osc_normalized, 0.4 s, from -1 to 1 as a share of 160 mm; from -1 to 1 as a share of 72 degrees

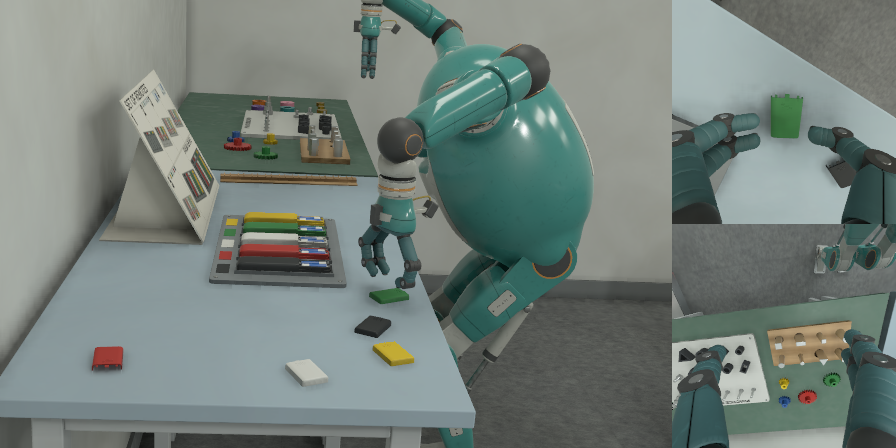R 283 -421 230, 0 0 -100, 0 100 0, 126, tips 0 -75 146, 12 74 147, -12 74 147. L 254 722 29, 0 0 -100, -50 87 0, 47, tips 0 32 129, 12 -32 131, -12 -32 131. Base. Camera 347 2093 537, 0 -96 -29, -100 -2 6

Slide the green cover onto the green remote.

[0.000, 0.000, 0.000, 0.000, 0.000, 0.000, -1.00, 0.000, 0.000, 0.000, 0.000, 0.000, 0.000, 0.000, 0.000, 0.000, -0.016, 0.003, -0.115, 0.000, 0.000, 0.000, 0.25, 0.000, 0.000, 0.000, 0.000, 0.000, 0.000, 0.000, 0.000, 0.000, 0.000, 0.000, 0.000]
